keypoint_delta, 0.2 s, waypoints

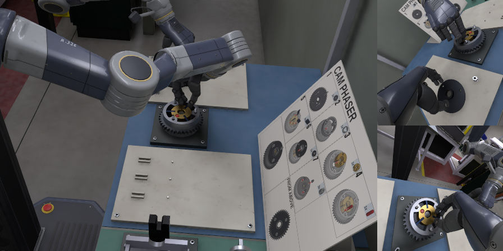R 28 735 870, 1 100 0, -78 0 62, 10, tips 15 35 125, 23 59 125, 6 60 125, -10 40 65, -22 40 57. L 0 751 1058, 0 100 0, -84 0 55, 47, tips 15 -16 124, 24 -78 125, 6 -78 125, -10 -40 66, -21 -39 60. Base. Camera 802, 3 69 73, 100 -4 0

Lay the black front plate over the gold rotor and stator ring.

R500491500503499497496499502t500501500i500500500m500500500r500500501l500500501 L500500500504500498496500503t500500500i500500500m500500500l500500500 B500500500
